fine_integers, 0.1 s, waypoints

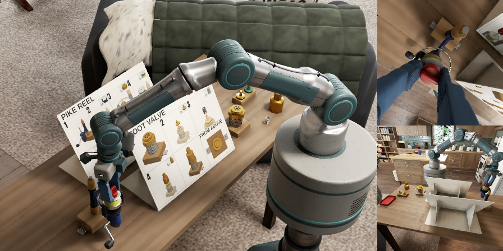R 342 626 204, 4 -6 -100, 45 -89 7, 34. Base. Camera -566 1268 1410, 52 -55 -66, -71 -71 3
34185,62591,20384,29900,7065,329,3414,0,0,0

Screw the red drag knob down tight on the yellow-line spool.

33661,62238,20387,30624,1936,89,2592,21,-68,-1
